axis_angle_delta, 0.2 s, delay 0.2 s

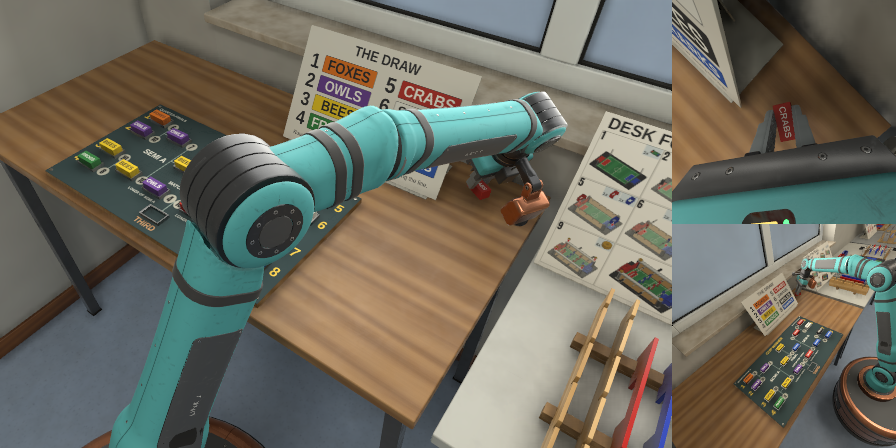R 892 -19 858, 16 39 -91, 93 -37 0, 23. Camera 108 -400 1556, 49 51 -71, 72 -69 0

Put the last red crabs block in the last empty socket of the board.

position: -11.8 1.8 0.9; rotation: -0.04 0.02 1.00 6.6; gripper: 0.0
